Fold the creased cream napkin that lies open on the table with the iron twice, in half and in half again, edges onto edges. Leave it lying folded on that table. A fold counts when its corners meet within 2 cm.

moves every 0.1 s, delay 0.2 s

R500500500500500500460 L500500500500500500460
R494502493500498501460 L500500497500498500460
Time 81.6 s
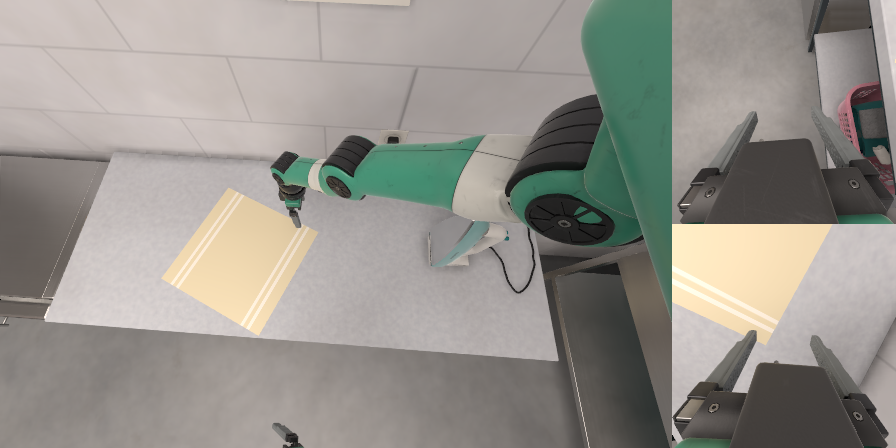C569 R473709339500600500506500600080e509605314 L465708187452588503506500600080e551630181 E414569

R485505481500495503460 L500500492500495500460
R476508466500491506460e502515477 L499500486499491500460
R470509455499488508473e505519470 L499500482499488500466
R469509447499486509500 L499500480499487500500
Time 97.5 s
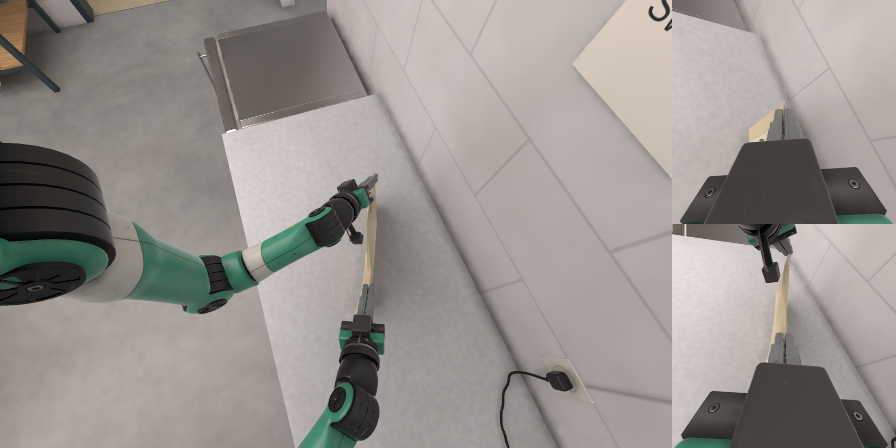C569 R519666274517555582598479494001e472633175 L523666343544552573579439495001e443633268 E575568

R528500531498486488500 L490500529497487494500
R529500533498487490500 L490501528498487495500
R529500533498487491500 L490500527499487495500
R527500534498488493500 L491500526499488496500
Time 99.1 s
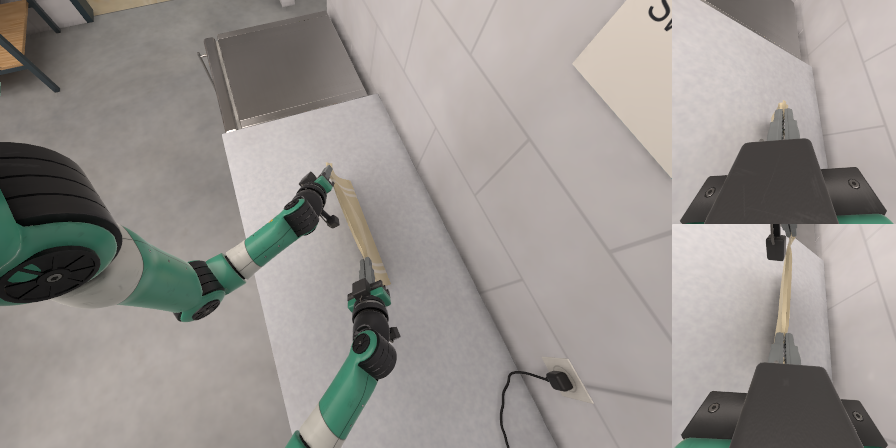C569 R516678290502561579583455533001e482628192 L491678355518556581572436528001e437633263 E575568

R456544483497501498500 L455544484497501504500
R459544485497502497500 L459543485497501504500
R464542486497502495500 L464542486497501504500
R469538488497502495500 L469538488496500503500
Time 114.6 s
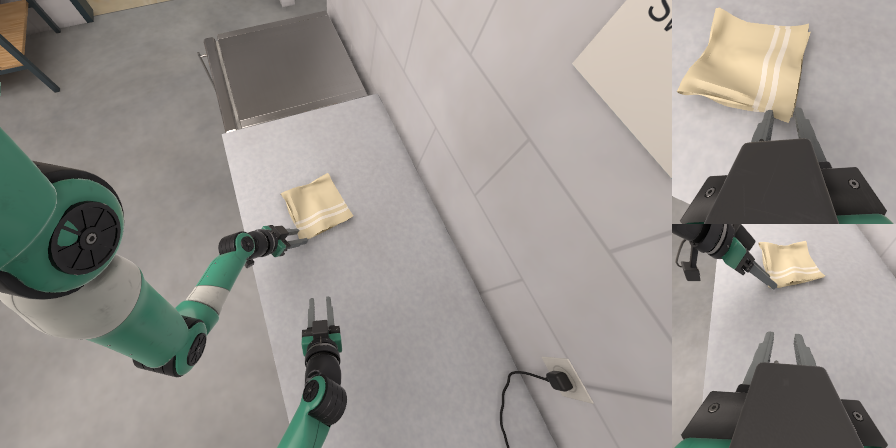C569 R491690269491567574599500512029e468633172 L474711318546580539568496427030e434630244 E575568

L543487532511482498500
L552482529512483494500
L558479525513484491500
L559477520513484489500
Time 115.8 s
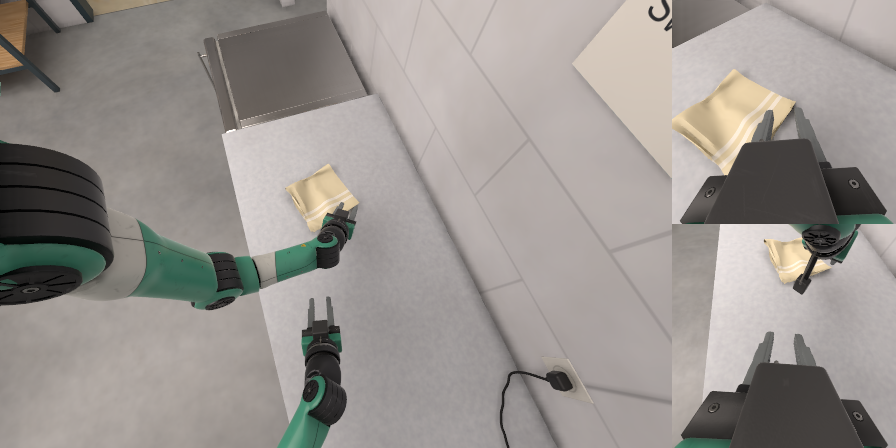C569 R491690269491567574599500512029e468633172 L509700338523564573595500470030e446633269 E575568

L498500500500500500484
L491502500498505501500
L482504499497512501500
L473506499497518501500
L470506498497520501500
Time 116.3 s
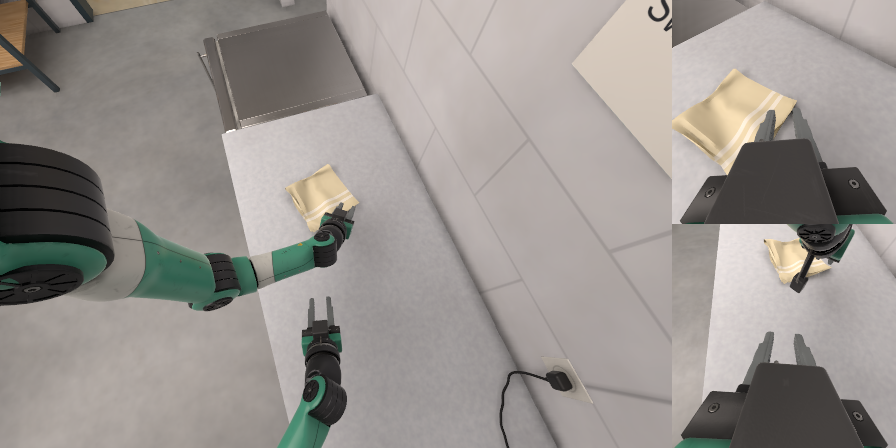C569 R491690269491567574599500512029e468633172 L508701338524565573595500469025e445633269 E575568

L473505499498518501500
L478506499499515501500
R500500500 L486512500500510500500
L494519500
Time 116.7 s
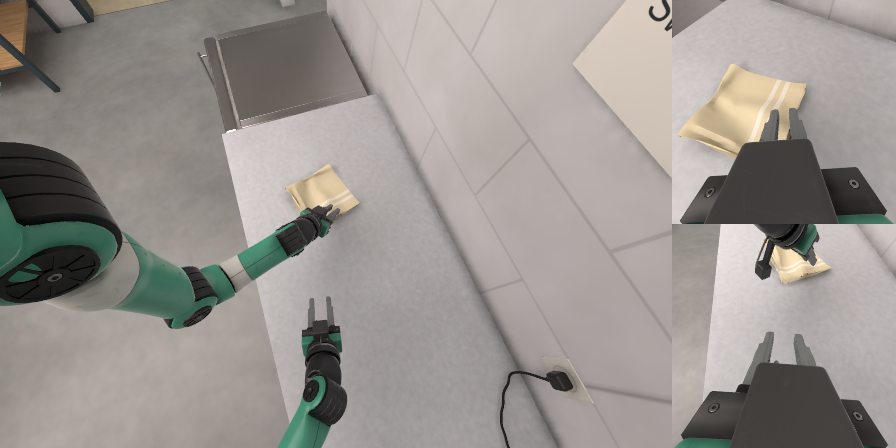C569 R491690269491567574599500512029e468633172 L498703337538568562586500448014e435633262 E575568

L501522502
L505520503
L505514503
L503506502
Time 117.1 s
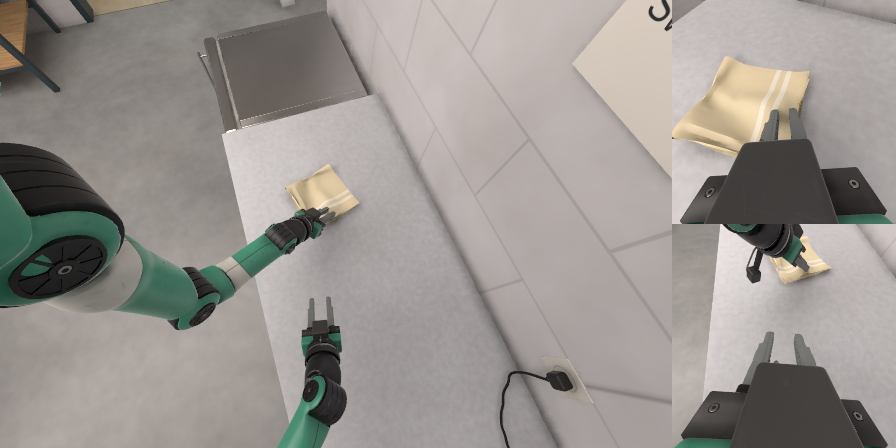C569 R491690269491567574599500512029e468633172 L495710338543568559581499441014e436633262 E575568

L502493502
L503481502
L512478508
L522481515
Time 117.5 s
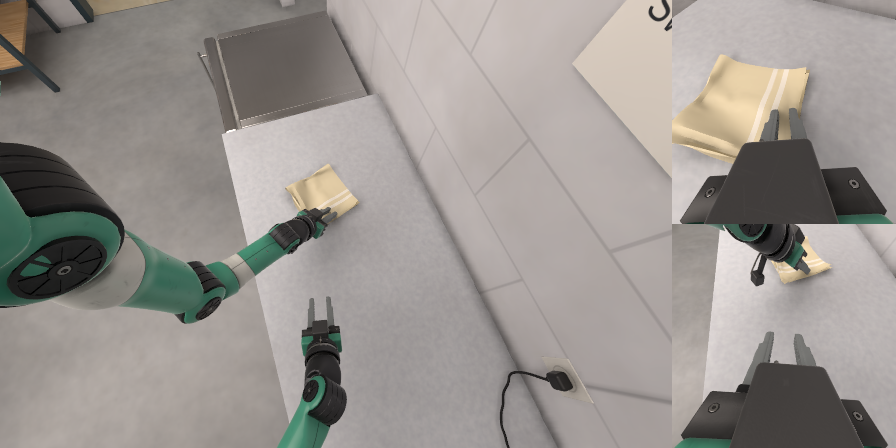C569 R491690269491567574599500512029e468633172 L496710339543568559581500441014e438633264 E575568

L533489523
L537498525
L528509518
L516516510
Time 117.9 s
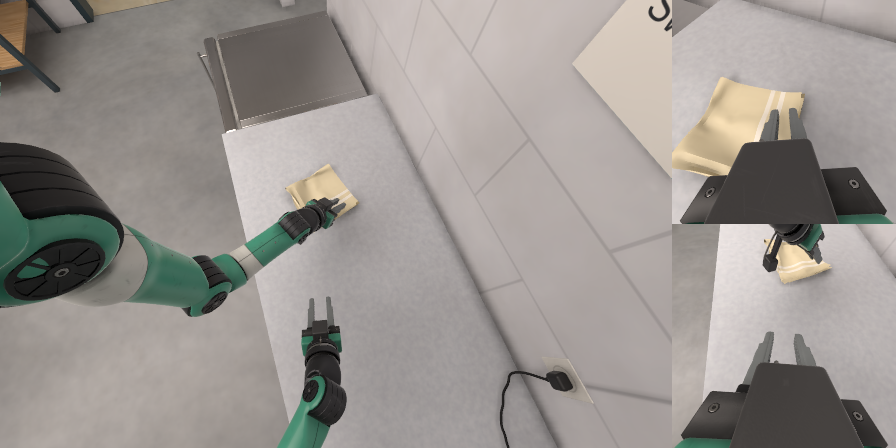C569 R491690269491567574599500512029e468633172 L504705345543568559581500441014e440633267 E575568

L506520503
L504518503
L504512502
L503505502
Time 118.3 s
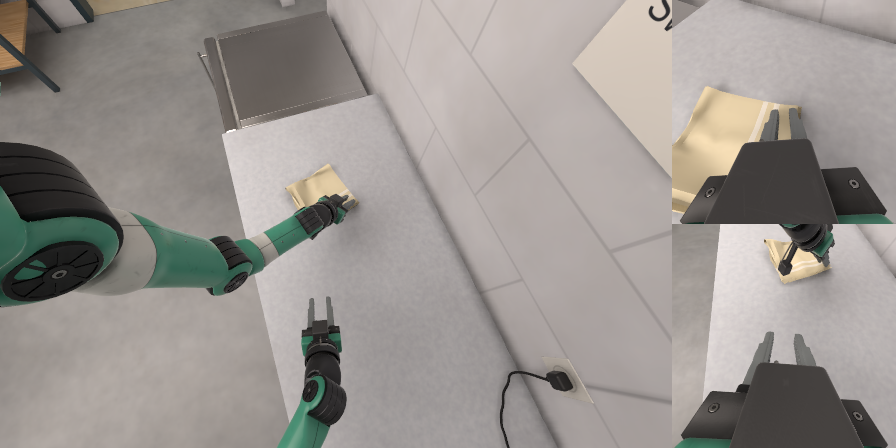C569 R491690269491567574599500512029e468633172 L510710349543568559581500441014e449632276 E575568

L501490500
L499476499500500501526
L493464495500499500500
L487460489501498500500
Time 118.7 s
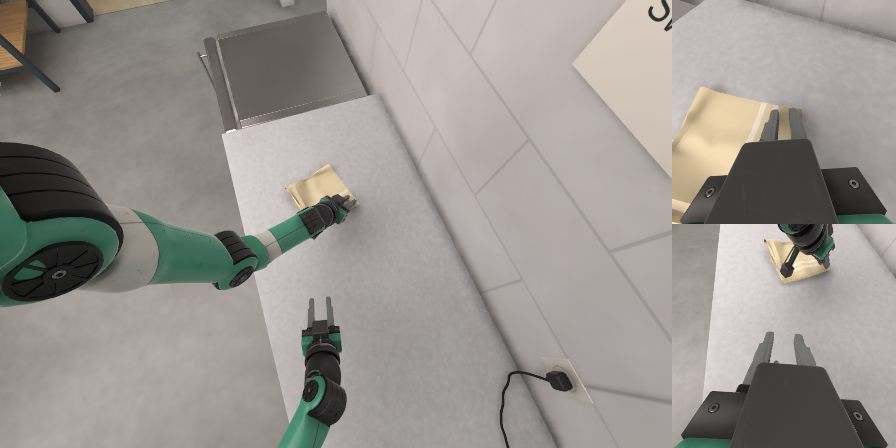C569 R491690269491567574599500512029e468633172 L511710349543568559581500441014e451631278 E575568

L483465477501497499500
L482474464502495499500
L482480456502494498500
L483482453503493498500
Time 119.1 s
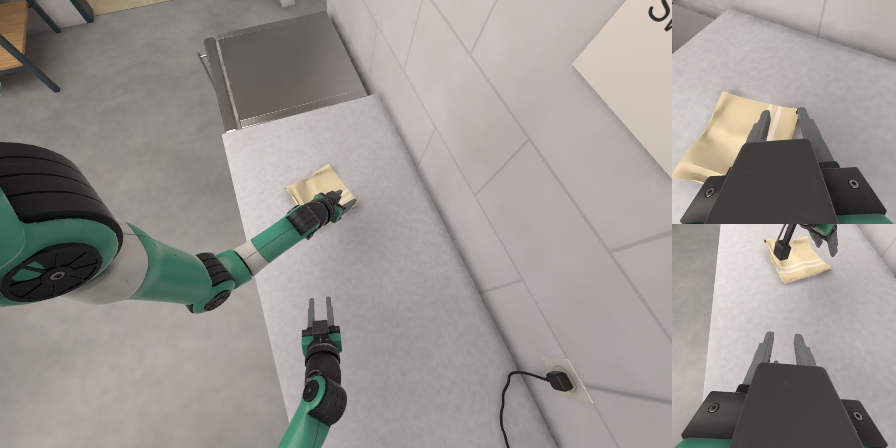C569 R491690269491567574599500512029e468633172 L508698345542568560582500443040e442633268 E575568

L484484458503493498500
L487486466
L492491479502497499500
hold
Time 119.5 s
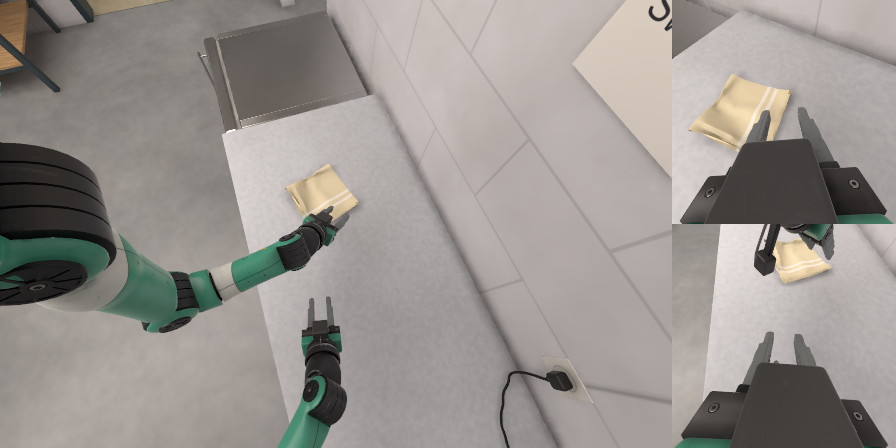C569 R491690269491567574599500512029e468633172 L501691328537566566587500450040e428632260 E575568

hold
hold
hold
hold
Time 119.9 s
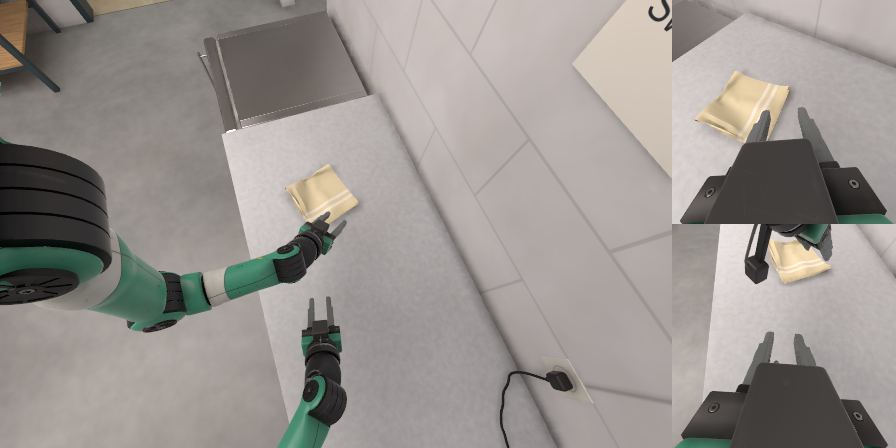C569 R491690269491567574599500512029e468633172 L500689324536564567588500452040e424631260 E575568

hold
hold
hold
hold
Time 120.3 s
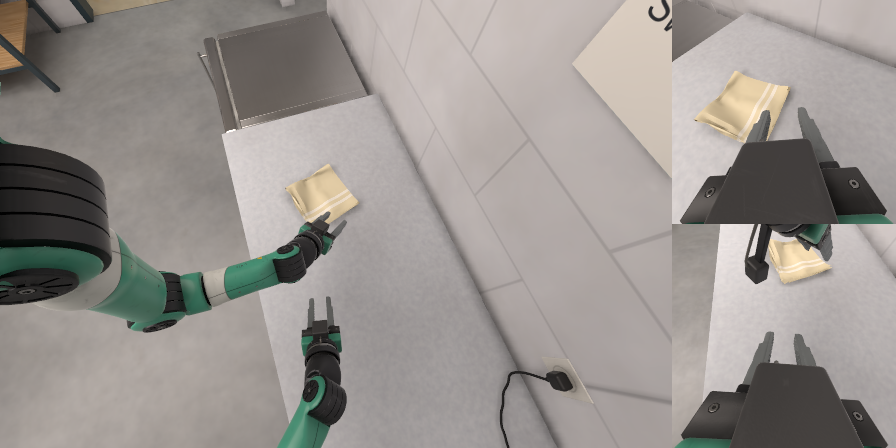C569 R491690269491567574599500512029e468633172 L500689324537564567588500452040e424631260 E575568

hold
hold
hold
hold
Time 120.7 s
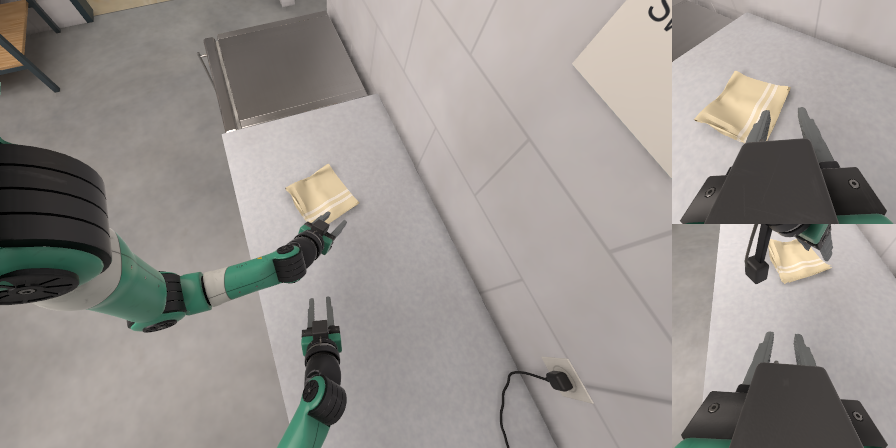C569 R491690269491567574599500512029e468633172 L500689324537564567588500452040e424631260 E575568

done
